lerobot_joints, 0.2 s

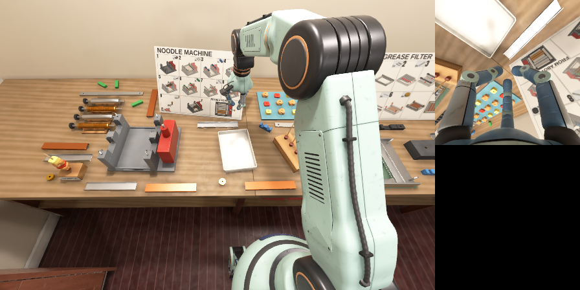R joints -12 41 75 -1 61 -2, 589 127 154, -1 0 -100, 97 25 -1, 19, tips 0 -18 146, 15 8 147, -15 9 146. Torso joints 321. Base. Head 0 57. Camera 38 210 696, 54 0 -84, 0 -100 0
{"j1.pos": -12.2, "j2.pos": 41.2, "j3.pos": 74.7, "j4.pos": -0.8, "j5.pos": 60.7, "j6.pos": -2.2, "grip.pos": 13, "thumb_x.pos": 0.0, "thumb_y.pos": -17.9, "thumb_z.pos": 146.4, "index_x.pos": 15.2, "index_y.pos": 8.5, "index_z.pos": 146.7, "middle_x.pos": -15.1, "middle_y.pos": 8.8, "middle_z.pos": 146.4, "t1.pos": 321.2, "forward.pos": 0.0, "left.pos": 0.0, "turn_left.pos": 0.0, "pan.pos": 0.1, "tilt.pos": 57.4}

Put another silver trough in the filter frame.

{"j1.pos": -16.5, "j2.pos": 47.2, "j3.pos": 67.0, "j4.pos": -1.2, "j5.pos": 62.0, "j6.pos": 8.9, "grip.pos": 13, "thumb_x.pos": 0.0, "thumb_y.pos": -17.9, "thumb_z.pos": 146.4, "index_x.pos": 14.7, "index_y.pos": 8.7, "index_z.pos": 146.9, "middle_x.pos": -15.1, "middle_y.pos": 9.0, "middle_z.pos": 146.4, "t1.pos": 321.2, "forward.pos": -0.1, "left.pos": 0.1, "turn_left.pos": 0.0, "pan.pos": 0.1, "tilt.pos": 57.4}
